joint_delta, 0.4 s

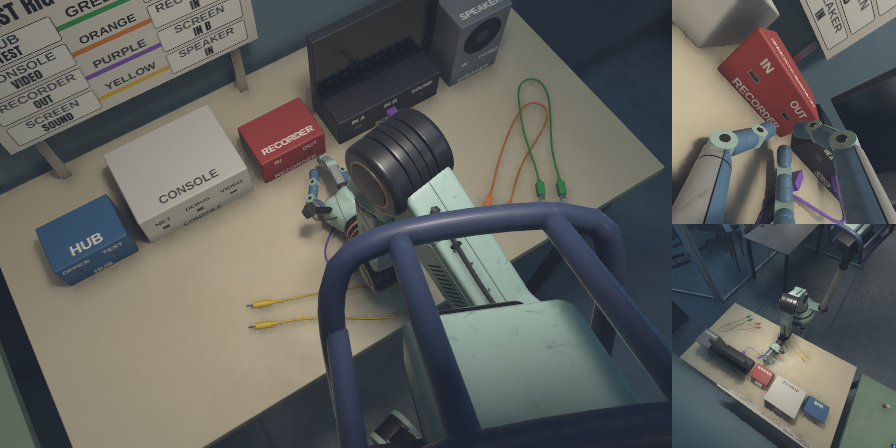R joints 1 40 136 14 -84 65, 516 -67 40, 95 -25 -20, -14 -89 43, 24, tips 0 -19 147, 17 10 147, -17 10 146. Torso joints 230. Base. Camera 11 304 1113, 34 -26 -90, -65 -76 -2

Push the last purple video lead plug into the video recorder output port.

R536503508417487462501i500500501m500499500 B500500500
